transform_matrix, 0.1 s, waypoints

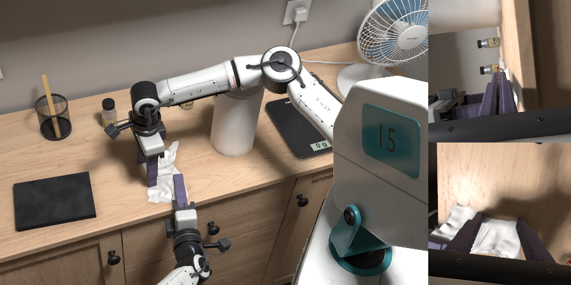R 574 -227 854, -1 0 -100, 72 -69 -1, 67. L 485 -226 867, 53 -85 -7, -7 4 -100, 2. Camera 176 516 1962, 19 -62 -76, -92 -39 9
right matrix: 0.694 0.720 -0.006 0.574 0.720 -0.694 0.004 -0.227 -0.001 -0.007 -1.000 0.854; gripper: 0.067
left matrix: -0.847 -0.066 0.528 0.485 -0.531 0.037 -0.847 -0.226 0.036 -0.997 -0.066 0.867; gripper: 0.002

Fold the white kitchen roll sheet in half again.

right matrix: 0.695 0.719 -0.004 0.574 0.719 -0.695 0.004 -0.227 0.000 -0.005 -1.000 0.851
left matrix: -0.839 -0.064 0.540 0.485 -0.542 0.039 -0.839 -0.226 0.033 -0.997 -0.068 0.867; gripper: 0.000
